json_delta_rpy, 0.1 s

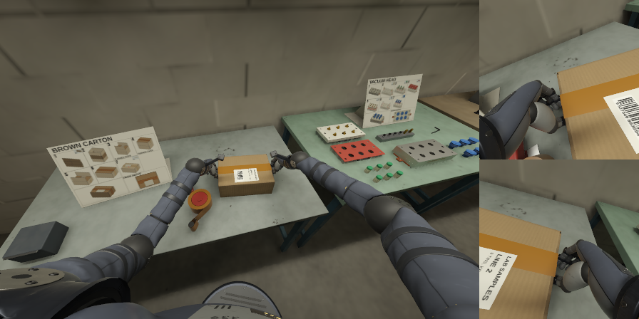R 684 -69 856, -8 32 -94, 100 7 -6, 17, tips 13 32 124, 20 65 126, 4 63 125, -12 64 122, -28 66 109. L 615 209 855, 9 -32 -94, -91 -41 6, 18, tips 14 -30 124, 20 -63 125, 4 -63 125, -12 -64 122, -28 -66 109. Base. Head 9 47. Camera 129 13 1512, 67 11 -73, 16 -99 0

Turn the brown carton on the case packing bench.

{"right": {"position": {"x": -9.0, "y": -2.5, "z": 0.1}, "rotation": {"roll": -0.1, "pitch": -0.1, "yaw": -1.5}}, "left": {"position": {"x": 1.0, "y": -1.3, "z": 0.1}, "rotation": {"roll": 0.1, "pitch": 0.0, "yaw": -1.4}}}
